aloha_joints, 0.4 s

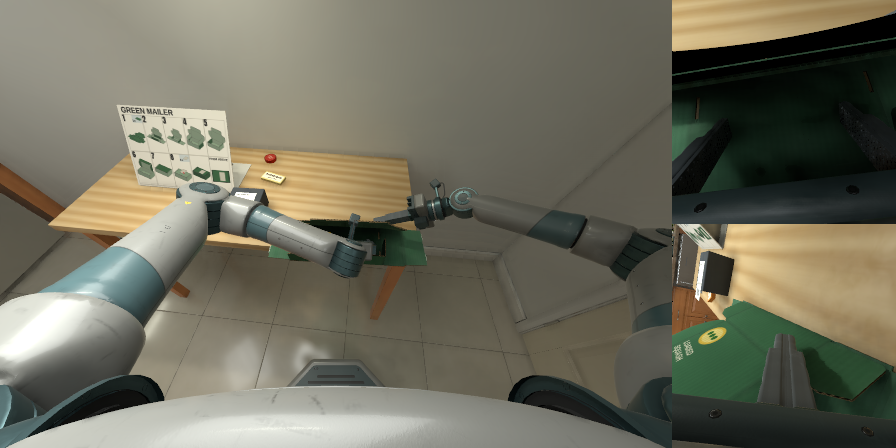R joints 59 54 -85 98 127 -33 8, 597 -140 877, 16 84 -52, 7 -53 -84, 0. L joints 68 12 -107 117 21 -95 108, 541 -38 839, 66 -5 -75, -7 -100 0, 125. Torso joints 749. Base. Head 0 52. Camera 128 -1 1467, 61 0 -79, 0 -100 0
[1.185, 0.201, -1.863, 2.048, 0.374, -1.663, 1.882, 0.98, 1.035, 0.937, -1.486, 1.703, 2.222, -0.576, 0.140, 0.00, 0.749, 0.000, 0.000, 0.000, 0.001, 0.907]

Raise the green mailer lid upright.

[1.181, 0.209, -1.870, 2.039, 0.383, -1.624, 1.865, 0.98, 1.017, 0.924, -1.471, 1.679, 2.228, -0.613, 0.083, 0.00, 0.748, 0.000, 0.000, 0.000, -0.001, 0.907]
